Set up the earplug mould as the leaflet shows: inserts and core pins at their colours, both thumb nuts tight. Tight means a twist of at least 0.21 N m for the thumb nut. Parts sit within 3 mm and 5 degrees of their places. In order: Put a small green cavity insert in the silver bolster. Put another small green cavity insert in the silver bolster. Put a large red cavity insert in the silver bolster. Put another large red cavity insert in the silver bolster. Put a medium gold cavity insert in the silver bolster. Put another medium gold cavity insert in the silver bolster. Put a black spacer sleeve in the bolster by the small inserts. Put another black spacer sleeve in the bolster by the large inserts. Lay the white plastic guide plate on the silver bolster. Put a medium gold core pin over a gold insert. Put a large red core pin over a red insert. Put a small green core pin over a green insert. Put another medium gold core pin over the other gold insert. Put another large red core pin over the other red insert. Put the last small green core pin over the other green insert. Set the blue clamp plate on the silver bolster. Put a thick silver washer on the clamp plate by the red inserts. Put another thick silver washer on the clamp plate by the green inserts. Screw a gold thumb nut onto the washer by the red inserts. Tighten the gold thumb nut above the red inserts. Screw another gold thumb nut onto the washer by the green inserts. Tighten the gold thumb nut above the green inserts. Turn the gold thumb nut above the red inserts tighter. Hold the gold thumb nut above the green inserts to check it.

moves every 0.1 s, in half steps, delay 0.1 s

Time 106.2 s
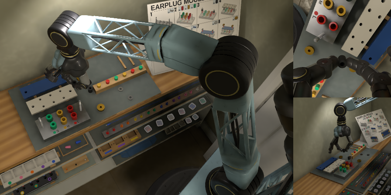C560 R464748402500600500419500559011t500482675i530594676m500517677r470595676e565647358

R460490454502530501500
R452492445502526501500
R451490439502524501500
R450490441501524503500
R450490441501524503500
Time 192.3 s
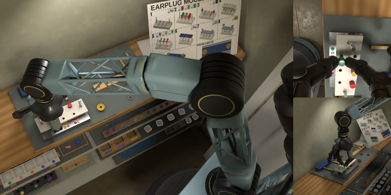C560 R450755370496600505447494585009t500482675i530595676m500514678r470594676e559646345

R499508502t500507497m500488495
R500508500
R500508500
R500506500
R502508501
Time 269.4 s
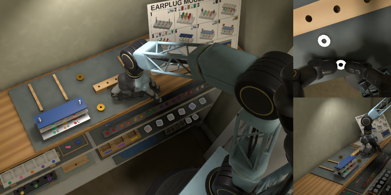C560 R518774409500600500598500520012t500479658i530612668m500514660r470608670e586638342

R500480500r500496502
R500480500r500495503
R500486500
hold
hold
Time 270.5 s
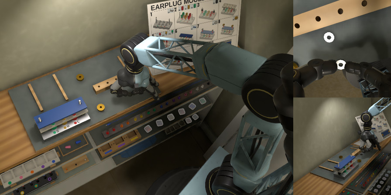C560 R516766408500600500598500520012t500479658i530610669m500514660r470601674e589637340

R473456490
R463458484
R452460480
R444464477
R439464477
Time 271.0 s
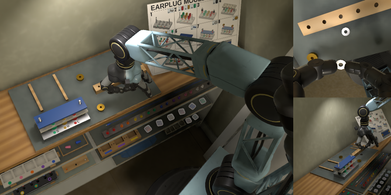C560 R506755404500600500598500520012t500479658i530610669m500514660r470601674e588637338

R437464476
R437472473
R433488471
R431496471
R431498471
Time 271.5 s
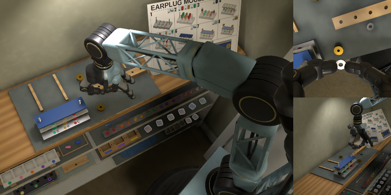C560 R488749397500600500598500520012t500479658i530610669m500514660r470601674e580638339

R432500473
R433500471
R446504476
R469508486
R487508494
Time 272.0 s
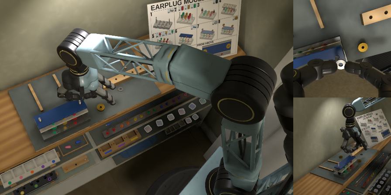C560 R473750390500600500598500520012t500479658i530610669m500514660r470601674e570641341

R494506499
R497504498
hold
R500500500
hold
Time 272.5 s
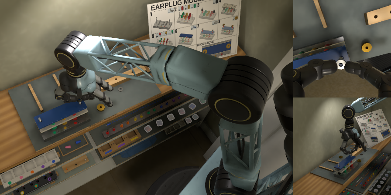C560 R472751390500600500598500520012t500479658i530610669m500514660r470601674e569642341

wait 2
R503502499
hold
R500502500
R500504500
hold
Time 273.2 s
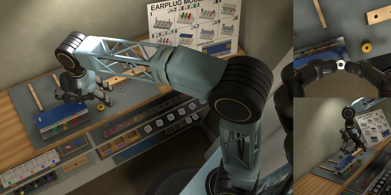C560 R472752390500600500598500520012t500479658i530610669m500514660r470601674e569642341

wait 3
R500502500
R500504500
R500504500
R500504500
R500504500
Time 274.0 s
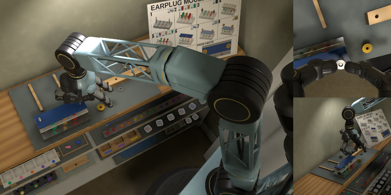C560 R472753390500600500598500520012t500479658i530610669m500514660r470601674e569642341

R500506500
R500508500
R500508500
R500508500
R500508500
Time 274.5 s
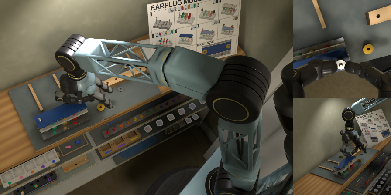C560 R472755390500600500598500520012t500479658i530610669m500514660r470601674e568642341

R500508500
hold
R502502501
hold
hold
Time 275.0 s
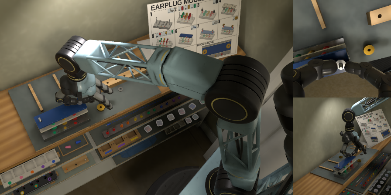C560 R472756390500600500598500520012t500479658i530610669m500514660r470601674e568642341

hold
Rt500502499i500501500m500497499
Rt500499500m500499500
Rm500501500
Ri500500501
Rt500498500i500502499m500503500r500503498
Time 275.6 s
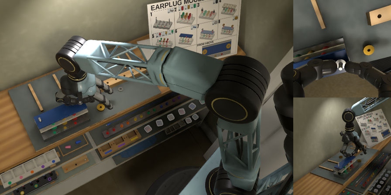C560 R472756390500600500598500520013t500479658i530611668m500515660r470601674e568642341

Rt500495500i500507495m500507500r500513492
Ri500507494m500507500r500516490
Rt500498500i500510492r500516489
Ri500508493r500512491
Ri500509492r500506495
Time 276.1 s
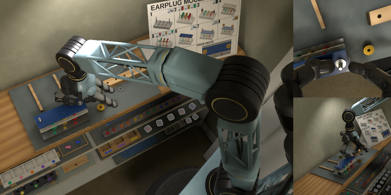C560 R472756390500600500598500520024t500475658i530619662m500522660r470619662e568642341

Ri500505496r500505496
Ri500505496r500503497
Rr500502498
Rr500503497
Rr500504496
Ri500502498
hold
R500496500r500504496
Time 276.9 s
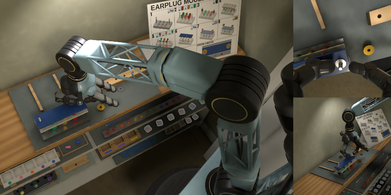C560 R472756390500600500598500520024t500475658i530623659m500522660r470622660e568642341

R500488500
R500478500
R501470498i500503497
R510472506
R528480520503498499500
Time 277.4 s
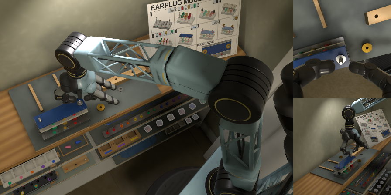C560 R473750390500600500598500520024t500475658i530623659m500522660r470622660e570641340

R546490533503496499500
R556496539504494500500
R557508545504492500500
R557520545507490500500
R556528546507490500500
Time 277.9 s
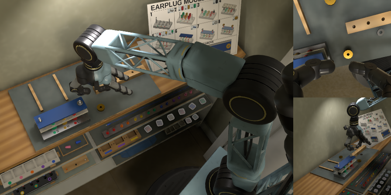C560 R487751401499600505596500527024t500475658i530622659m500522660r470622660e579639340

R554528545509490501500
R554528545509490501500
R554530542509490501500
R548530537507492500500
R540530530506494499500
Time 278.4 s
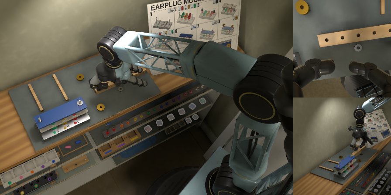C560 R501759412498599511593498536024t500475658i530622659m500522660r470622660e584638341

R530530523
R525532520
R520526517
R514520511
R507512507
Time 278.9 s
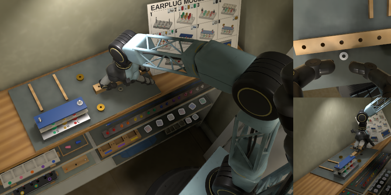C560 R507766417498599512593497537024t500475658i530622659m500522660r470622660e583638342

hold
hold
hold
R502504501
R502508501
R500514500
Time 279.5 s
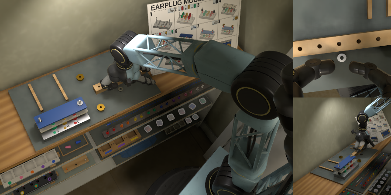C560 R508768418498599512593497537024t500475658i530622659m500522660r470622660e582638343

R500516500
R500518500
R501518498
R501518498
R500516500
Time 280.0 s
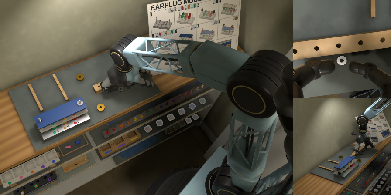C560 R508772418498599512593497537024t500475658i530622659m500522660r470622660e580639344

R500512500
R500508500
R500506500
R502504501
R502504501
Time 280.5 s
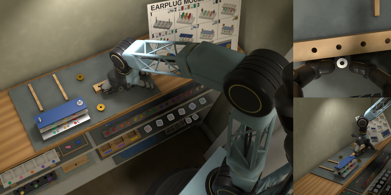C560 R508775418498599512593497537024t500475658i530622659m500522660r470622660e579640345

hold
hold
hold
Rt500502500i500502498m500498500r500503497
Rt500505500m500495500
Rm500495500
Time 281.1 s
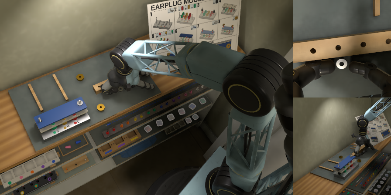C560 R508776418498599512593497537020t500477658i530622660m500521660r470621660e579640345

Rt500504500i500503497m500495500
Rt500504500m500495500
Rm500495500
Rt500504500m500495500
Rt500500498i500503497m500497498r500503497
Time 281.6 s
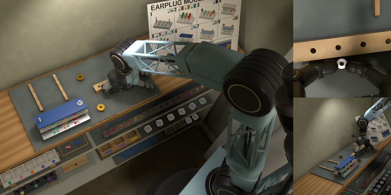C560 R508775418498599512593497537011t500481659i530621660m500516661r470621660e579640345

Rt500502497i500500499m500494496r500500499
Ri500496503r500496503
Rt500504498i500495504m500494497r500495504
Ri500496503r500495504
hold
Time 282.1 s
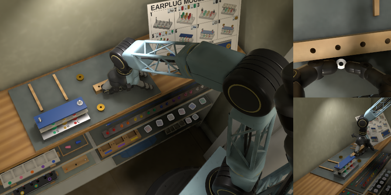C560 R508775418499599513593497537012t500480658i530612667m500515660r470616665e579640345

Ri500499500r500496503
hold
R498494499
R498486499
R501482498
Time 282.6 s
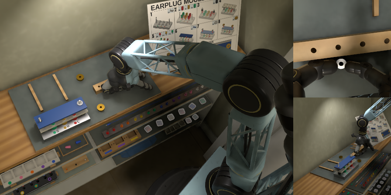C560 R508774418499599513593497537012t500480658i530606672m500515660r470611668e579639344

R501482498
R501482498i500505496r500501499
R501480498
R501480498
R501482498
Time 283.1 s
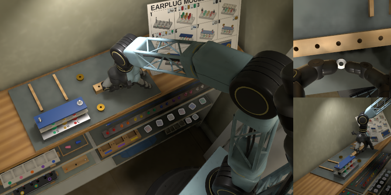C560 R508769417498599513593497537012t500480658i530605672m500515660r470607671e583638343

R501482498
R501482498
R501490498
hold
hold
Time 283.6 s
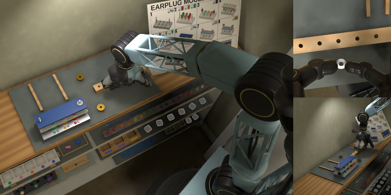C560 R508766417498599512593497537012t500480658i530605672m500515660r470607671e584638342

hold
R494488494500492500500
R485476486500482500500
R476462478500470500500
R469456474500464500500
R467458473500462500500
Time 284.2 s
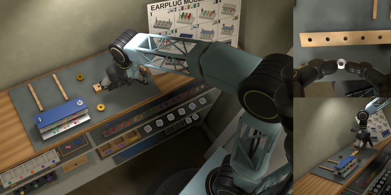C560 R504760413496599512586497551012t500480658i530605672m500515660r470607671e587637339

R467464473500462500500
R465472474499460502500
R462478474499460502500
R462482474498462499500
R460482473498462499500
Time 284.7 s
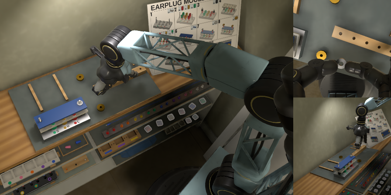C560 R495751406492599510562497579012t500480658i530605672m500515660r470607671e588637338

R462482474500462500500
R462482474499462502500
R462482474499462502500
R462482474500462500500
R464490475500462500500
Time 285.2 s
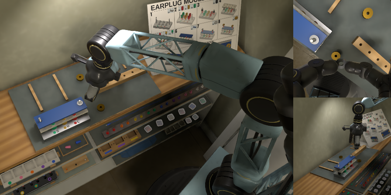C560 R484746399489599506530497595012t500480658i530605672m500515660r470607671e585637339

R464496478499462502500
R466498479499462502500
R464498478500462500500
R464500478500462500500
R464502478500462500500
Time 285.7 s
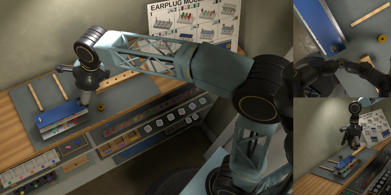C560 R474745392488599502494497600012t500480658i530605672m500515660r470607671e580639341

R467498477499462502500
R465500476497460501500
R464500478500462500500
R463500477500462500500
R465498476500462500500
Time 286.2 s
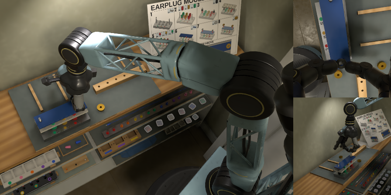C560 R465745386488599497459497591012t500480658i530605672m500515660r470607671e573641344

R466500479499462502500
R464498478499462502500
R466500479500462500500
R464502478500462500500
R465504476499462502500
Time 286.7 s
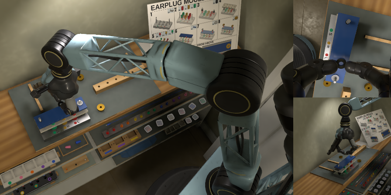C560 R456745379490599493429497570012t500480658i530605672m500515660r470607671e566644347

R464508478499462502500
R463508480500462500500
R461508479500462500500
R464508478500462500500
R468508480500466500500
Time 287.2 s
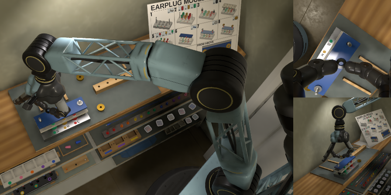C560 R446747373493599490408497540012t500480658i530605672m500515660r470607671e558648351

R471510482500472500500
R478512486499482502500
R488514493
R495512497
R498508496
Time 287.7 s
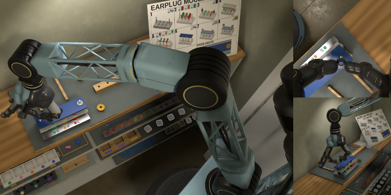C560 R440750370494599488403497523012t500480658i530605672m500515660r470607671e553651353

R498504499
hold
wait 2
R502500501
R502502501
hold
